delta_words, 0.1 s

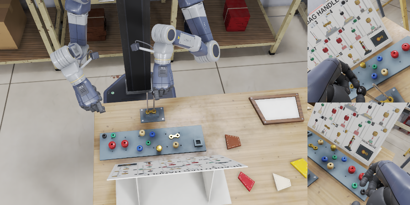R -201 967 630, 33 94 12, 35 -1 -94, 17, tips 17 24 107, 17 70 108, 6 43 74, -10 40 66, -21 39 59. L 8 936 660, -11 99 -1, -9 0 100, 5, tips 18 -32 107, 18 -60 108, 7 -44 65, -10 -42 58, -22 -42 52. Base. Camera 1101, 0 83 55, 100 0 0

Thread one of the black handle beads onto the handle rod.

R right 0 open 1t500499500i500500500m500500500r500500500l500500500 L down 27 away 1 tipnear 1 tipleft 7 close 5t500499499i501505497m500500500r500500500l500500500 B500500500
